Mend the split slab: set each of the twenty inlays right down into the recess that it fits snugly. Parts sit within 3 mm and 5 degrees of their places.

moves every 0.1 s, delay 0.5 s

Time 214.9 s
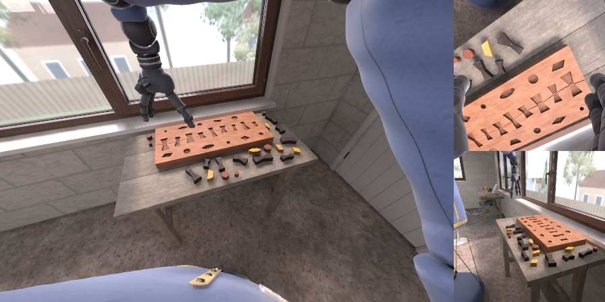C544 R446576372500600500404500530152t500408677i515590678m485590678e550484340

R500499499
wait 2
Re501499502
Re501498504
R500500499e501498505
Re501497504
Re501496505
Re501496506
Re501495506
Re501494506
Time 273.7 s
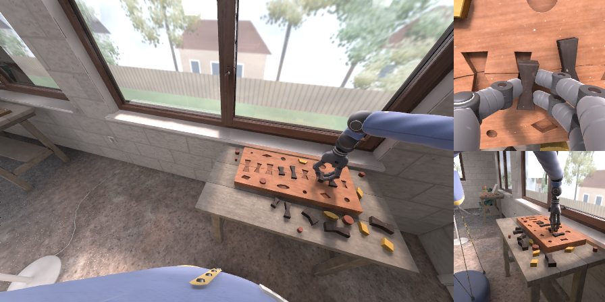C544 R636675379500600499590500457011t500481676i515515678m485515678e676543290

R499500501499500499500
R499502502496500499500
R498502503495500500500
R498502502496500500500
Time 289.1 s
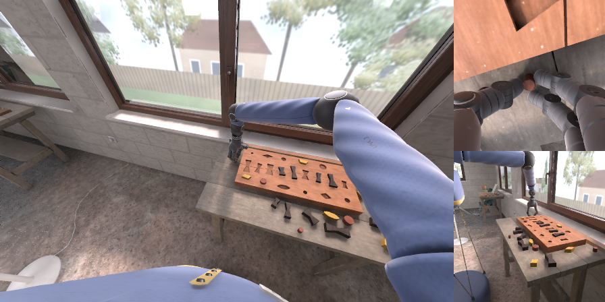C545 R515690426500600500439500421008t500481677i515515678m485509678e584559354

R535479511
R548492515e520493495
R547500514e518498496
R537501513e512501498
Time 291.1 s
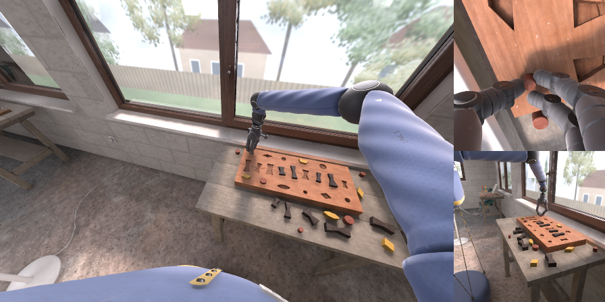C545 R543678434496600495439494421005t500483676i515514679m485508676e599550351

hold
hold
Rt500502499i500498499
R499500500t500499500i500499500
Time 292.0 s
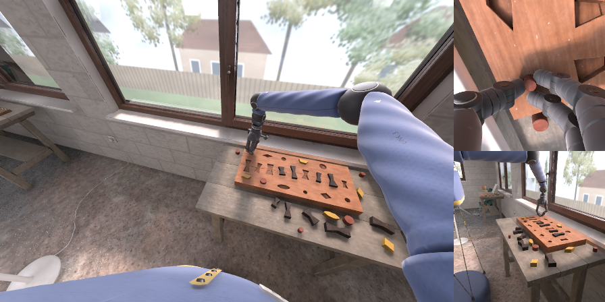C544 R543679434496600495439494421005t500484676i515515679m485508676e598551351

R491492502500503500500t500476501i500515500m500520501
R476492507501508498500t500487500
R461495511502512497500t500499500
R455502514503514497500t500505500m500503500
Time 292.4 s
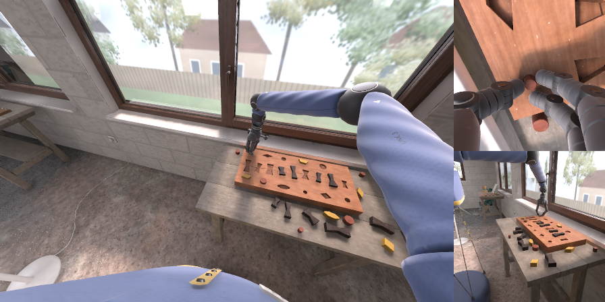C544 R543680434496600495439494421011t500481675i515518678m485511676e598551351

R459507513503513497500
R472507509502509498500
R485504505501505499500
R495500502
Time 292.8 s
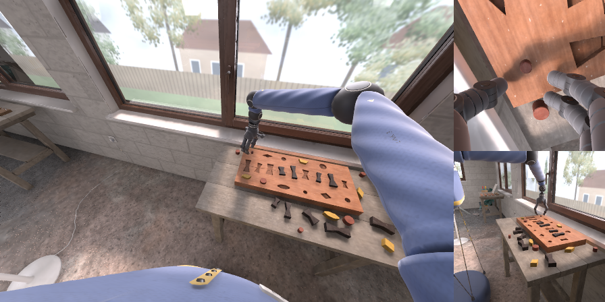C544 R533677437497600497431496428050t500460676i515534678m485533678e590552353

R498499499501500500500
hold
hold
R498504500t500504500i500496500m500497500
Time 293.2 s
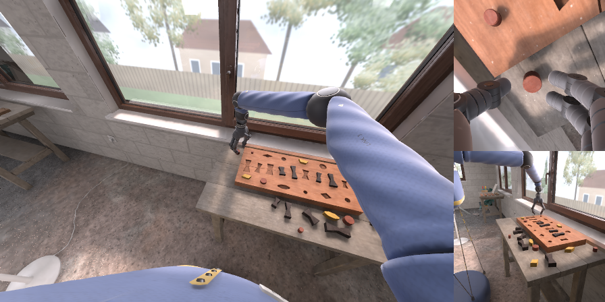C545 R522680442500600499421500438047t500464676i515534678m485534678e578557355

R497510501i500495500m500496500
R496515500t500504500i500495500m500496500
R497515499t500504500i500495500m500496500
R499511499t500504500i500495500m500496500
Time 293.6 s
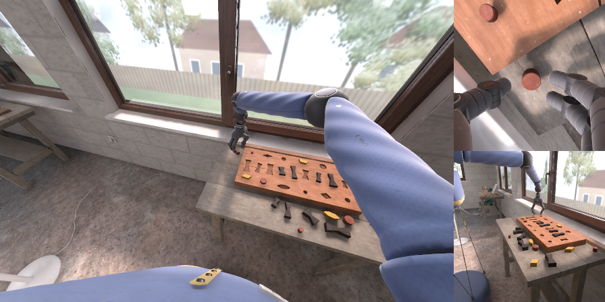C545 R521680442500600500421500439047t500464676i515534678m485534678e577557356

R500506500t500504500i500495500m500496500
Rt500504500i500495500m500496500
R499500498t500504500i500495500m500496500
Rt500504500i500495500m500496500
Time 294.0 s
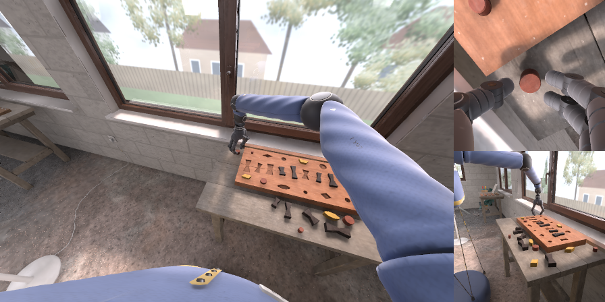C545 R520686442500600500421500439037t500469676i515529678m485530678e574562356

R499499498t500504500i500495500m500496500
Rt500499501i500500499m500496501
R499499498t500498500i500500499m500496500
Rm500495500
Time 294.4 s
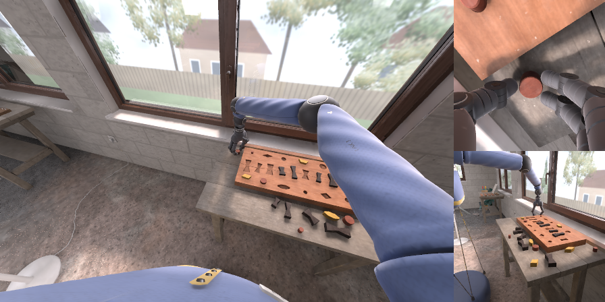C545 R520688443500600500421500439028t500474676i515524678m485525678e573563356

R499499499m500495500
R499498500t500503499i500499500m500499500
R499495500t500507498i500497499m500499499
R501487499t500507498
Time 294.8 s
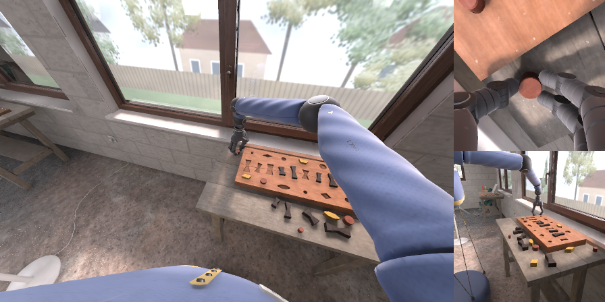C545 R520688442500600500421500439024t500475677i515522678m485521678e574563356

R505478498t500507498i500496499m500497498e506487499
R518467495i500494498m500495498e520478498
R532461490t500507498i500493498m500494498e535473496
R546471486t500508498
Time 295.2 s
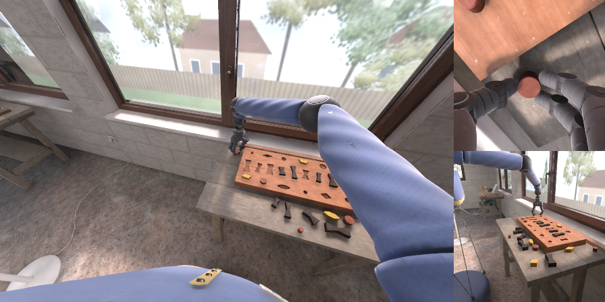C545 R520688442500600500421500439023t500475676i515522678m485518678e574562356

R555485484t500509497i500492498m500493498
R560494482t500510497
R561498479i500491498
R560499478t500510497i500491497m500492498e549494480
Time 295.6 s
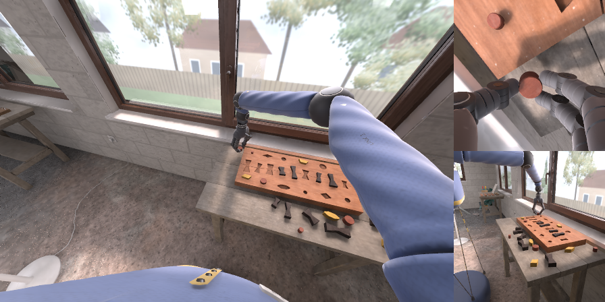C545 R528676440501600501421501439021t500476676i515521678m485518677e585553354

R560498479i500490497
R561498479
R561503479i500489496m500495498
R553509481
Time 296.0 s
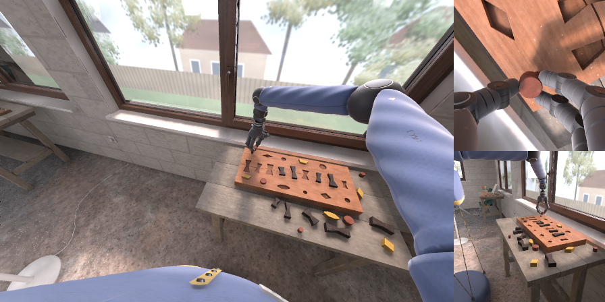C545 R553672432500600501421501439020t500477676i515521678m485518677e610548347

R541513484e525506484
R524510490e514505491
R511504496e505505497
Re499504501
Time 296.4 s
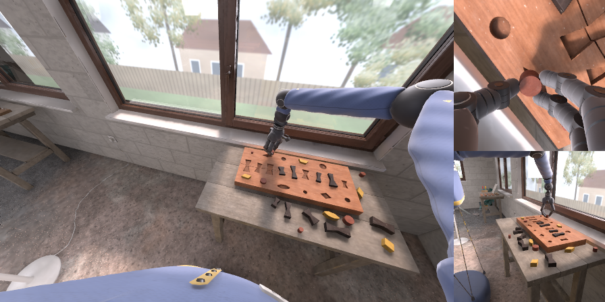C544 R581672423500600501421500439019t500477676i515522678m485516677e631545336

hold
hold
hold
R500499500501500501500t500511496i500491497m500494498
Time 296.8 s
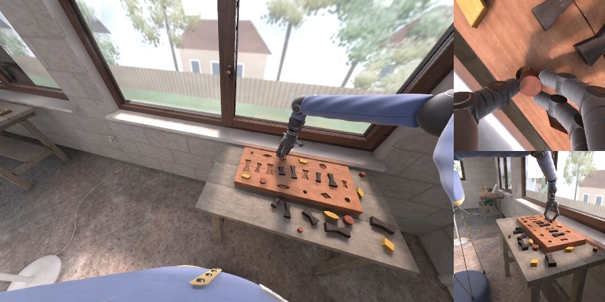C544 R592676419500600500421500439019t500477676i515521678m485516677e638546331

R501499500503500503500
R502500500504501504500
R501500500
R499500499501500501500
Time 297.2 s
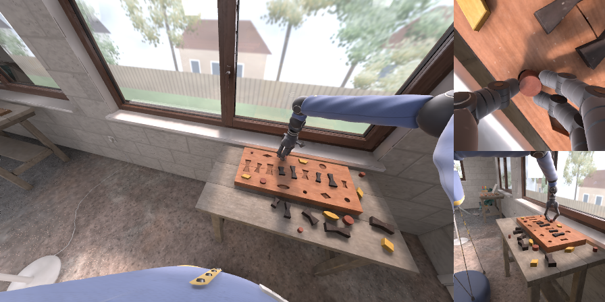C544 R593677419500600500421500439019t500477676i515521678m485516677e639547330

R498501499
hold
R499499499499500499500
R498500500497500498500
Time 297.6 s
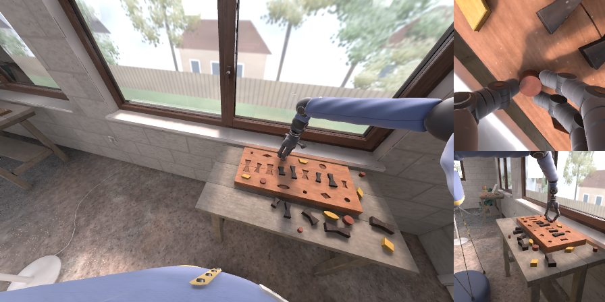C544 R594678420496600504420499439019t500477676i515522678m485516677e643548327

R498501501496500497500
R498501501497500497500
hold
hold
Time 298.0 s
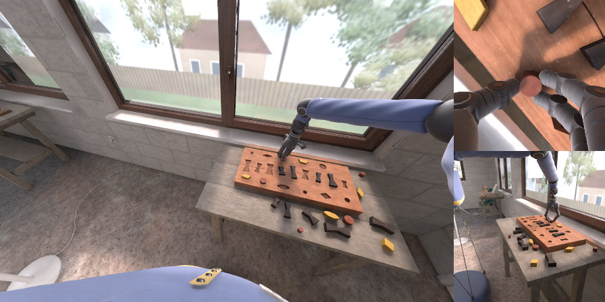C544 R594678419496600504421499439019t500477676i515522678m485516677e643549327

hold
hold
R499499499t500505499i500495499m500497499
R498500499t500499500i500499500m500499500
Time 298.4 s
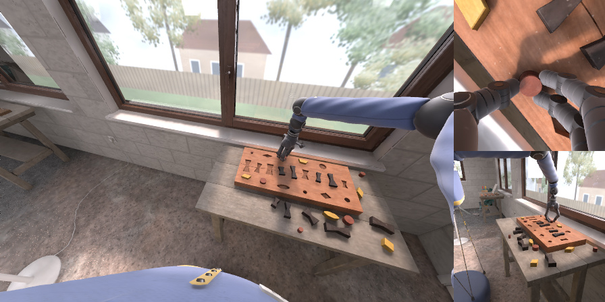C545 R594679420499600499421499439019t500477676i515522678m485516677e639549330

Rt500499500i500501500m500502500
Rt500498500i500503500m500503500
Rt500497500i500504500m500504500
R499497499t500492500i500508500m500513500
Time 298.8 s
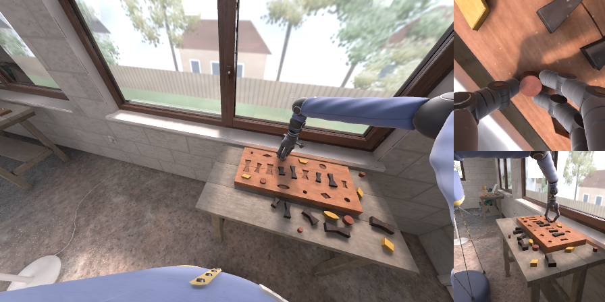C544 R594679420499600499421499439019t500477676i515522678m485516677e639549331

R500491499t500487500i500509500m500514501
R504485499t500492500m500511500
R517484495t500498500
R531487490
